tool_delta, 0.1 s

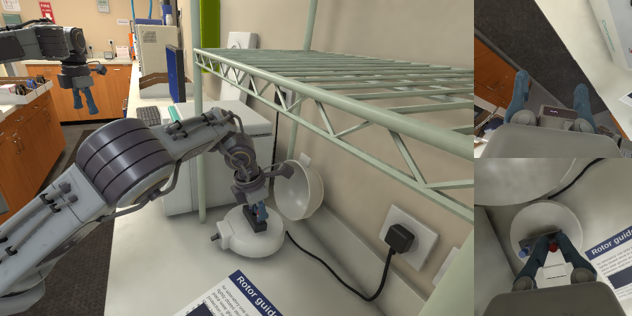R 71 381 464, 32 94 10, 32 -1 -95, 10. L -439 210 705, 0 100 0, 83 0 -56, 72. Base. Camera 484, 2 46 89, 100 -4 0

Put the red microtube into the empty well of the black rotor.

R499500504500500500497
